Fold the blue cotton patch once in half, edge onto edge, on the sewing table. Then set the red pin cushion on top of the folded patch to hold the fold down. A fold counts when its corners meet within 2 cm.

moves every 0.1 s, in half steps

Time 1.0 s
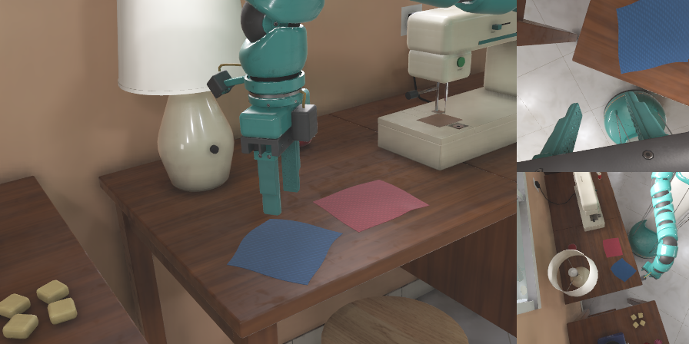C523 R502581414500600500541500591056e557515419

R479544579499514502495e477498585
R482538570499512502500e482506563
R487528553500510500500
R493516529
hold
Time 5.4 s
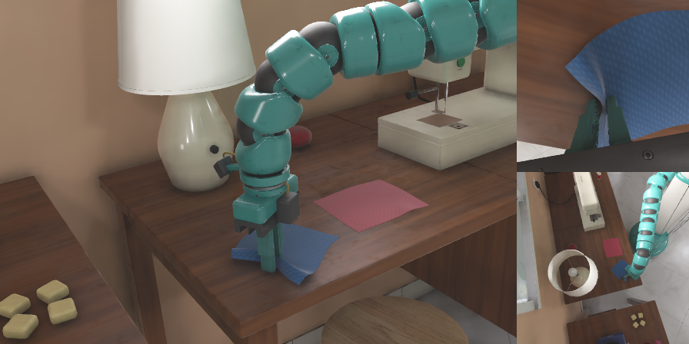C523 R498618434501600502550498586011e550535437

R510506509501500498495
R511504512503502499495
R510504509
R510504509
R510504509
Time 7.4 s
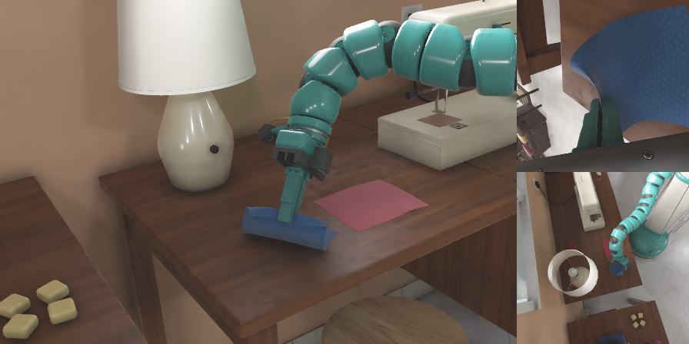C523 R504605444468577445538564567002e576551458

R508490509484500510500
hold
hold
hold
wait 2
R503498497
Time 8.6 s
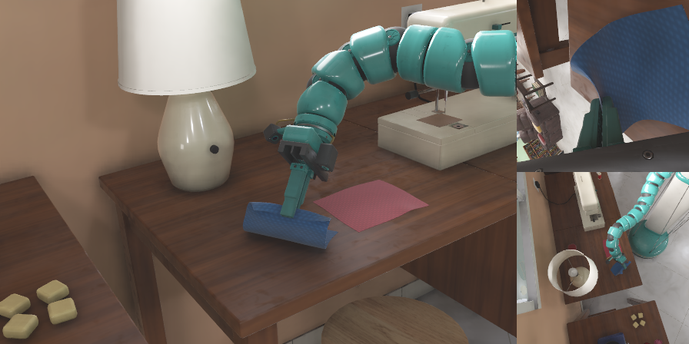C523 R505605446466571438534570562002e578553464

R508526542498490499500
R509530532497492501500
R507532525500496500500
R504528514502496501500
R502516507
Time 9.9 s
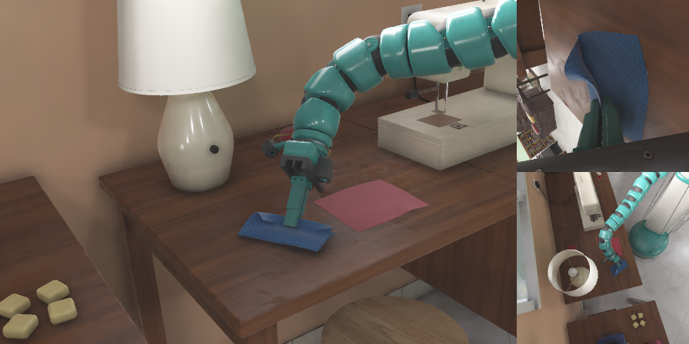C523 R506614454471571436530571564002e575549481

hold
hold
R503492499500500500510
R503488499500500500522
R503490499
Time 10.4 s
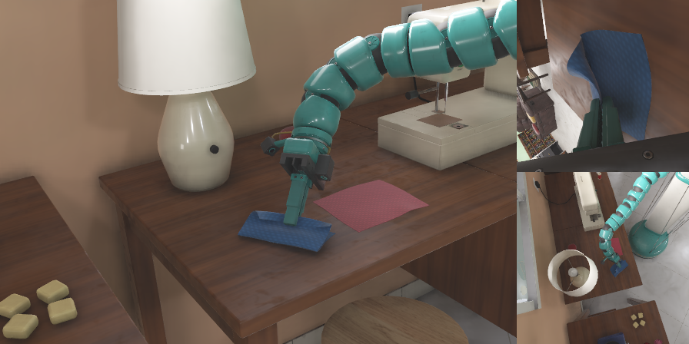C523 R506613454470571436530571564002e576549481

hold
hold
hold
hold
R503494499500500500508
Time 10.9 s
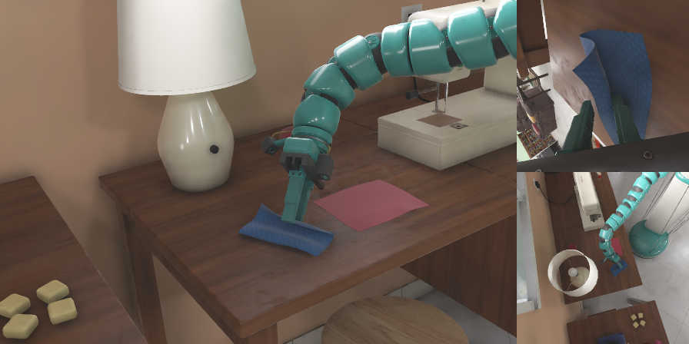C523 R506612454471571436530571564032e576549481

R508472509e508488507
R512448521500500500508
R513438525
R512446521
R508470509
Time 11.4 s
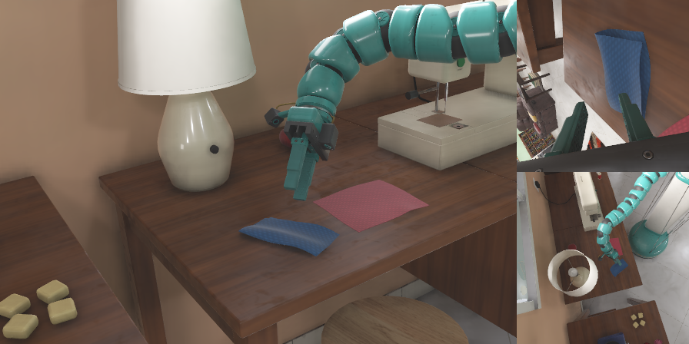C523 R509600460470571436530571564040e579546481

hold
R501498496
hold
R501498498500500500504
R504498514506504502500
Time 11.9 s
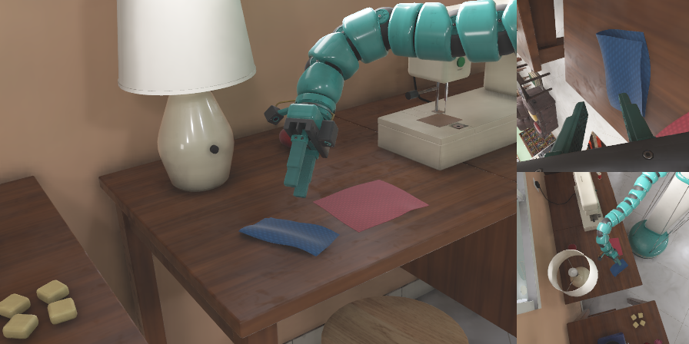C523 R509600461471571436530571564040e579545482

R509500538514508502511e513500494
R510502562520512502500e516496495
R511500583528516505507e511502485
R515502593530518505500
R516504593530518503507
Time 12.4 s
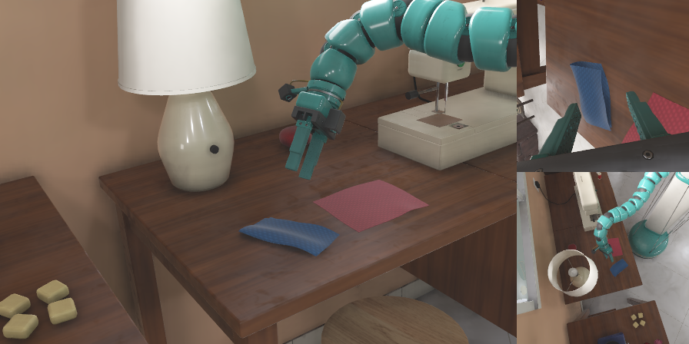C523 R512601481461581457537557574066e582546477

R518504594533518502500
R516502593532518504508
R516500595532518504500
R518502596532518504507
R516498595532518504500
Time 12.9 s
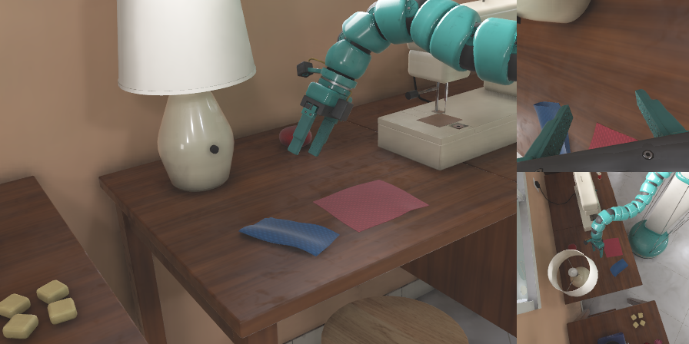C523 R516602507453587488548537580080e584550474

R518500596532518504507
R518498596532518504500
R517496598534518505507
R519496598534520505500
R520496597534520505507
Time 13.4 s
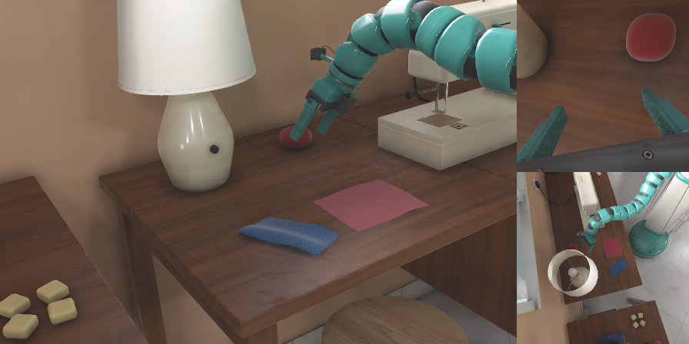C523 R520602533451584521560515578102e586554476

R519494592532518506500
R519492592532518506500
R517492579528516505500e508510513
R513494557520512502500e503504511
R509496532512506502500
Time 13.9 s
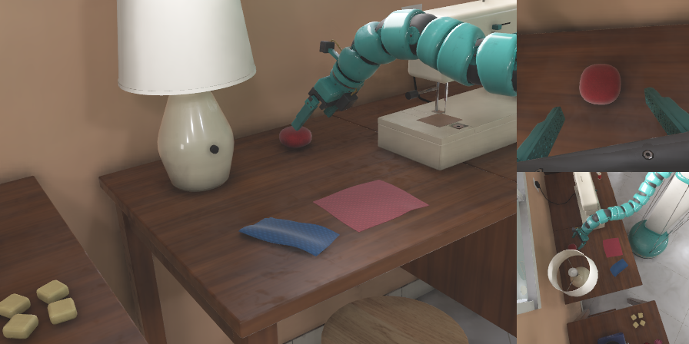C523 R523601553453576545570501572101e589557480

R504494514508502502503
hold
hold
hold
hold
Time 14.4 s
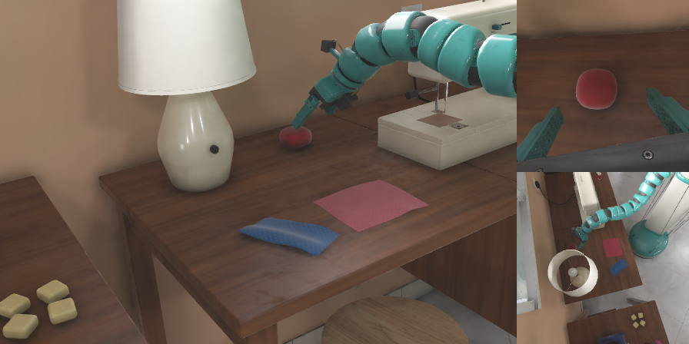C523 R524601554452574547570500571104e589558480

hold
hold
R487514494
R473530493498502499500
R467540506
R469544519500500500480
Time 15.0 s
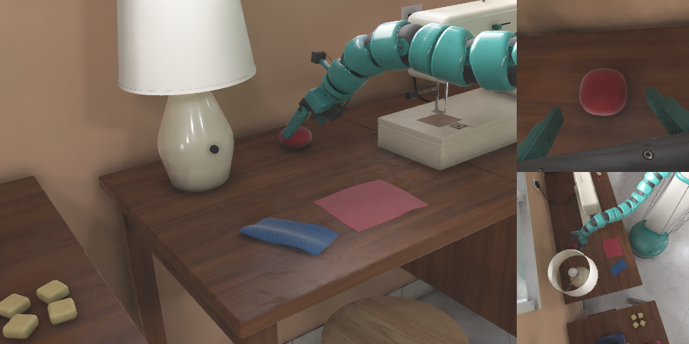C523 R518608555453575547571500571104e587557484

R476540522
R484528516500500500460
R494514506499500502460
R500502500499500502479
hold
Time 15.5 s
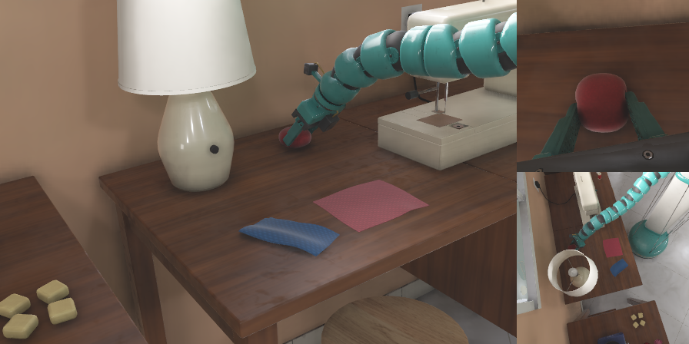C523 R515614559453575547571500571055e586555491

R501496496
R499474491
R497452482
R496444467
R492450458
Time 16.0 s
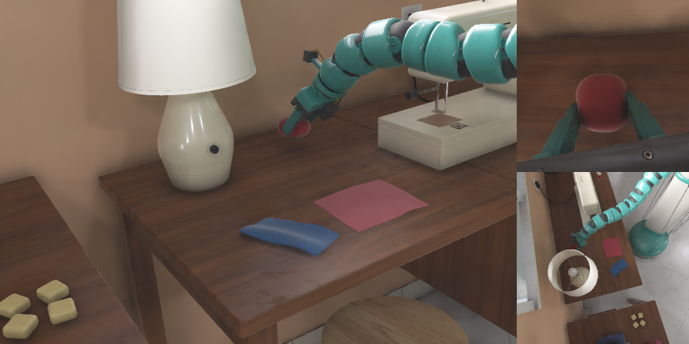C523 R514605554453575547571501571055e585555486

R495472469
R497488489
hold
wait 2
R501496496
R501496496
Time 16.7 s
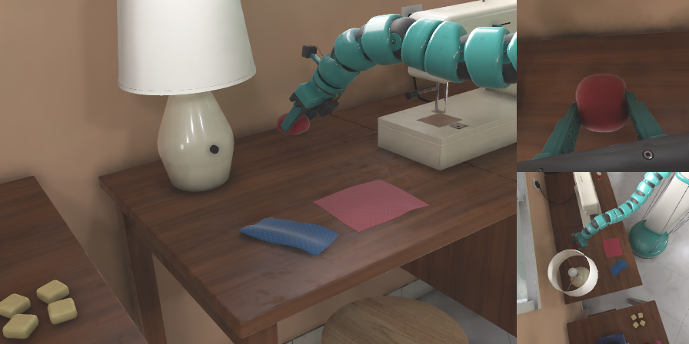C523 R514603551453575547571500571055e584555482

R501494496
hold
R501496498
hold
hold
R498498468500494500500
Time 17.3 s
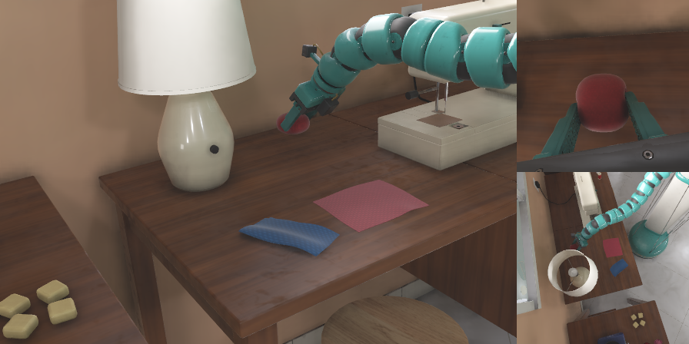C523 R514602551453575547571500571055e584555482

R494498433500488500500
R490496407502484501500
R490500394502482501500
R489498389502482501500e497512411
R490502388501480498500
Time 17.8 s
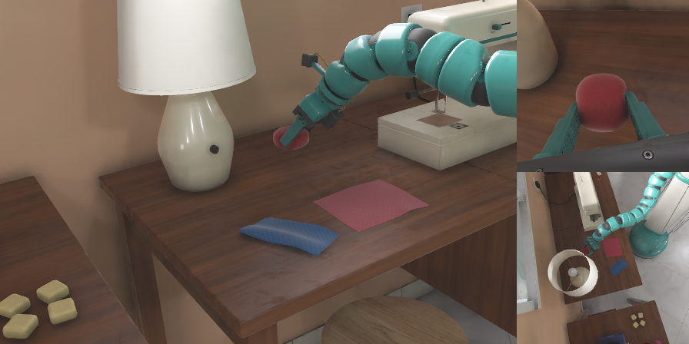C523 R511602525445574539558500581055e584560461

R489500389501480498500
R487500389500480500500
R488498387500482500500
R490502386500482500500
R490500388502480501500
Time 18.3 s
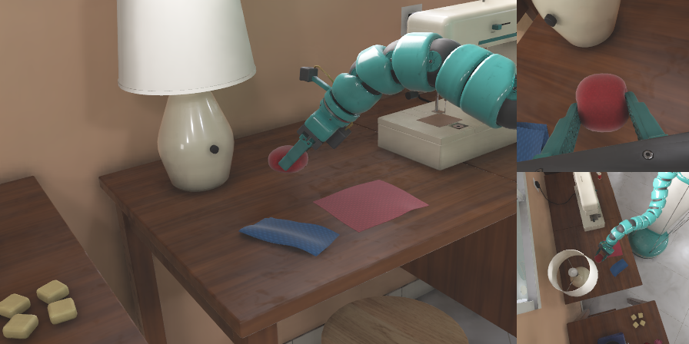C523 R508602495439574528543500590055e586562439

R490500386503480499500
R490500386501480498500e509494425
R490500388500480500500e510492430
R489502389500480500500e512496437
R490508398500480500500e515500446
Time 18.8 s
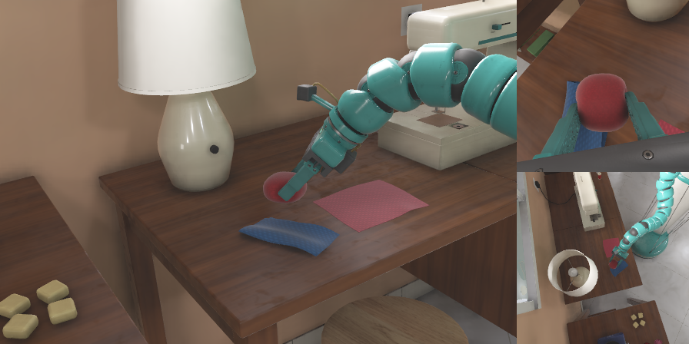C523 R506603466435574517525500597055e589561420

R495524425500486500500
R497538455
R500546479500498500500
R501544492
R503526499
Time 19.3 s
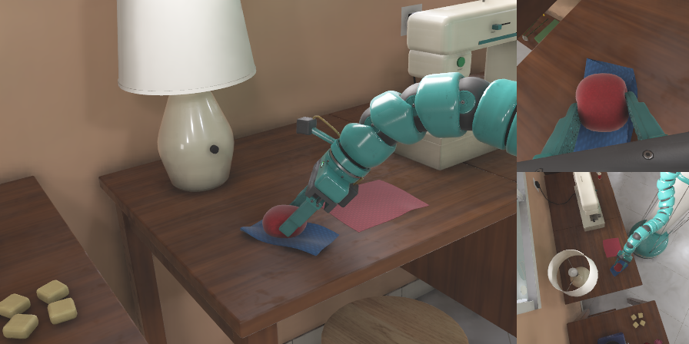C523 R505613457435575514521500598055e592565415

hold
R503498499
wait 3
R500500500
R499500502
hold
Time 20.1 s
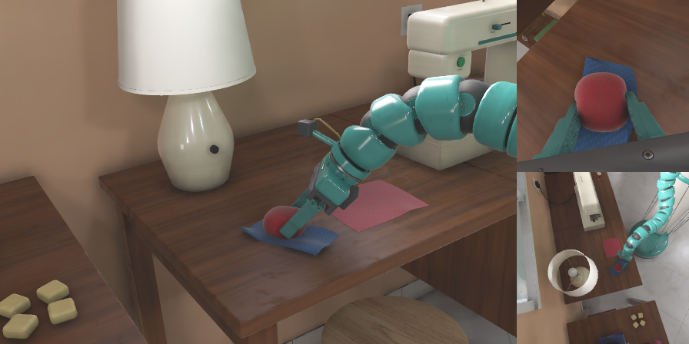C523 R505614458435574514521500598055e592566416

hold
hold
R501500498500500500537
hold
hold
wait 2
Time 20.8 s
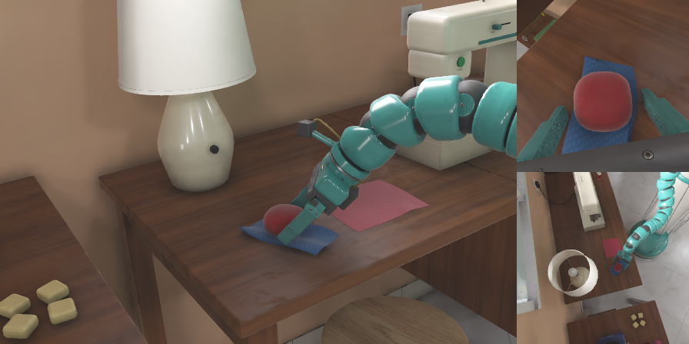C523 R505614458435574514521500598092e592566416

hold
R512484495
R530462491
R548444488
R559436485
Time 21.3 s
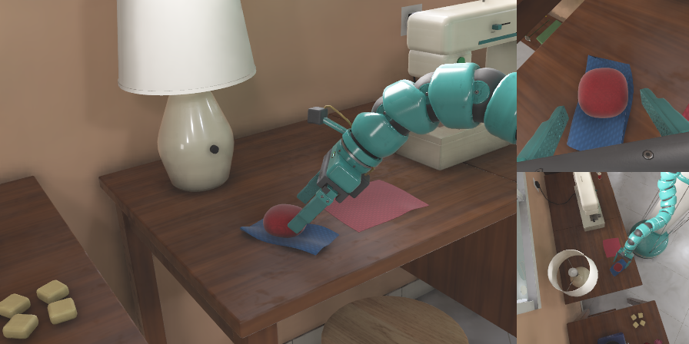C523 R511607457434574514521500598092e595563412

R560436483e527468460
R554440483e524468466
R539458489e517480478
R518480495e507492492
Re501500498
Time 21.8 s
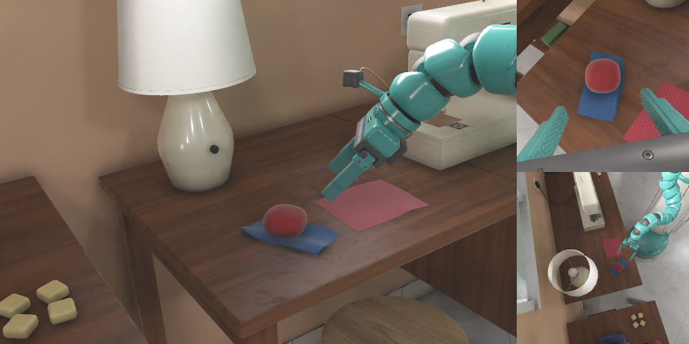C523 R522594454434574514520500598092e601557405

hold
hold
hold
hold
hold
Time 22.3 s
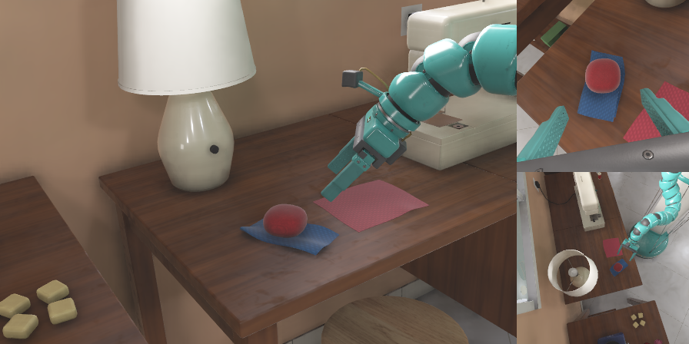C523 R522594454435574514521500598092e601557405

hold
hold
hold
hold
hold
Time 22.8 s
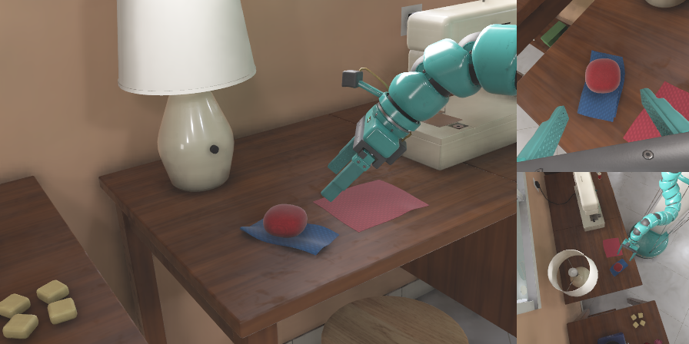C523 R522594454435574514521500598092e601557405

done
